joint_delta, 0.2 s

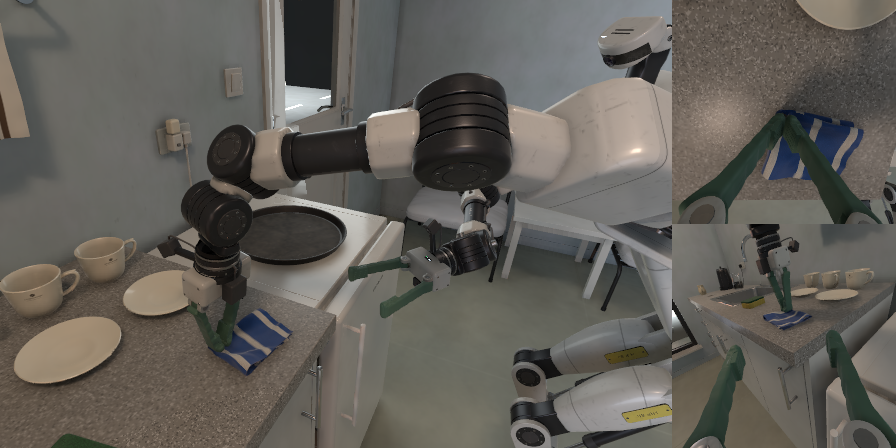R joints 88 -12 -103 84 33 -42 -129, 528 357 959, 64 76 -10, 77 -64 0, 110. L joints -38 143 35 51 -57 38 102, 720 574 933, 12 -2 -99, -14 -99 0, 0. Torso joints 383. Camera 352 959 1412, 35 -82 -45, -91 -41 4

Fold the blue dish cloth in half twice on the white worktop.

R500500500500500501500500 L490498502496508497501501
